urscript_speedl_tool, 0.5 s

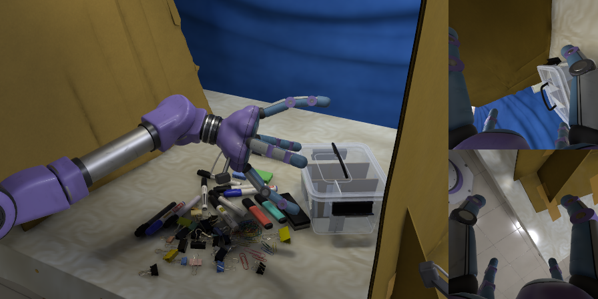R 306 565 376, 8 95 31, 98 -2 -20, 195, tips 0 -110 179, 109 0 179, 0 109 179, -109 0 179. L 162 497 840, 96 19 -21, -26 89 -37, 195, tips 0 110 179, 146 0 158, 0 -110 179, -146 0 158. Camera 708, 0 50 87, 100 0 0

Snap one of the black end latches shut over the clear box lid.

speedl(in_tool([0.000, 0.000, 0.000, 0.00, 0.00, 0.00]), a=5) # right
rq_move(0) # right
set_thumb([0.000, 0.000, 0.000]) # right
set_index([0.000, 0.000, 0.000]) # right
set_middle([0.000, 0.000, 0.000]) # right
set_ring([0.000, 0.000, 0.000]) # right
speedl(in_tool([-0.014, 0.066, -0.004, 0.59, 0.05, 0.47]), a=5) # left
rq_move(1) # left
set_thumb([0.000, 0.000, 0.000]) # left
set_index([0.000, 0.000, 0.000]) # left
set_middle([0.000, 0.000, 0.000]) # left
set_ring([0.000, 0.000, 0.000]) # left
